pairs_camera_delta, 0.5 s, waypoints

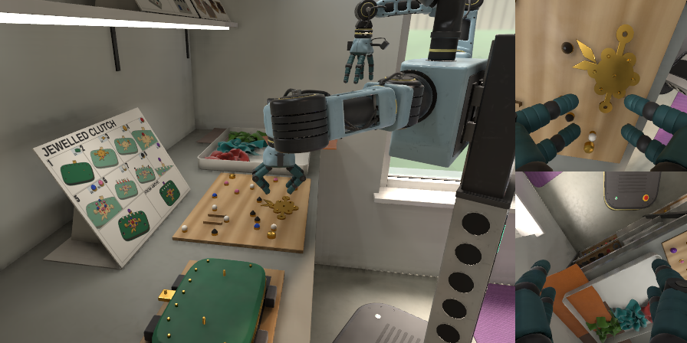R 362 -335 1273, 0 93 36, -62 28 -73, 112, tips 19 -66 131, 19 66 131, -19 66 131, -19 -66 131. L 55 56 969, 0 93 36, 100 -1 2, 44, tips 19 30 114, 19 -30 114, -19 -30 114, -19 30 114. Base. Camera 476, 0 -93 -36

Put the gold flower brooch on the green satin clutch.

R: position x=+0 y=+0 z=+0 rotation rx=-0.1 ry=+0.0 rz=+0.0 | L: position x=+21 y=+33 z=+42 rotation rx=+0.2 ry=+10.5 rz=+4.0 grip=+1 thumb thumb_x=+0 thumb_y=+1 thumb_z=+0 index index_x=+0 index_y=+0 index_z=+0 middle middle_x=+0 middle_y=-1 middle_z=+0 | base forward=+0 left=+0 turn_left=+0.0
